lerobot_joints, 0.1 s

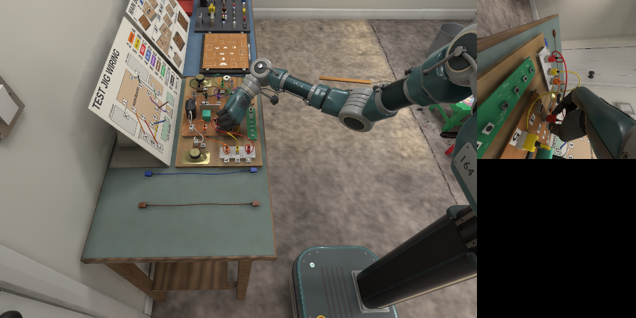R joints 8 28 29 68 -99 79 38, 522 -419 832, 74 0 -67, 8 99 9, 4, tips 13 32 125, 17 57 126, 6 45 62, -11 43 56, -22 42 51. Torso joints 777. Base. Camera 482 216 1550, -3 -57 -82, -100 2 1
{"j1.pos": 8.1, "j2.pos": 28.0, "j3.pos": 29.0, "j4.pos": 68.0, "j5.pos": -99.4, "j6.pos": 79.3, "j7.pos": 38.0, "grip.pos": 4, "thumb_x.pos": 13.4, "thumb_y.pos": 32.2, "thumb_z.pos": 124.6, "index_x.pos": 17.0, "index_y.pos": 57.4, "index_z.pos": 125.8, "middle_x.pos": 6.4, "middle_y.pos": 45.2, "middle_z.pos": 62.3, "ring_x.pos": -10.5, "ring_y.pos": 42.9, "ring_z.pos": 55.7, "little_x.pos": -22.0, "little_y.pos": 41.9, "little_z.pos": 51.0, "t1.pos": 776.7, "forward.pos": 0.0, "left.pos": 0.0, "turn_left.pos": 0.0}

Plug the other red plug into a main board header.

{"j1.pos": 8.2, "j2.pos": 28.0, "j3.pos": 28.9, "j4.pos": 67.7, "j5.pos": -99.5, "j6.pos": 79.2, "j7.pos": 37.9, "grip.pos": 0, "thumb_x.pos": 16.3, "thumb_y.pos": 48.8, "thumb_z.pos": 119.7, "index_x.pos": 18.9, "index_y.pos": 41.8, "index_z.pos": 120.0, "middle_x.pos": 6.4, "middle_y.pos": 45.3, "middle_z.pos": 62.2, "ring_x.pos": -10.7, "ring_y.pos": 43.2, "ring_z.pos": 55.4, "little_x.pos": -21.3, "little_y.pos": 41.3, "little_z.pos": 51.8, "t1.pos": 776.7, "forward.pos": 0.0, "left.pos": 0.1, "turn_left.pos": 0.0}
